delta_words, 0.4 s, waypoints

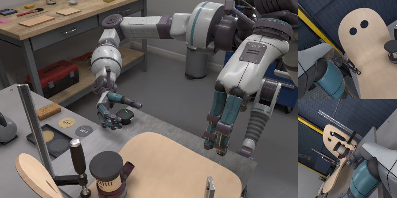R -81 571 769, 81 -4 -58, -58 1 -81, 90, tips 22 3 153, 30 113 155, 5 113 155. L 154 333 416, 0 100 0, 58 0 81, 119, tips 21 14 152, 30 -130 154, 6 -130 154. Camera 794, 0 55 83, 100 1 0

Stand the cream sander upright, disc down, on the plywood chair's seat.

R left 3 up 55 away 6 tipaway 10 cw 14 tipleft 18 open 1t500500500i500500500m500500500 L right 0
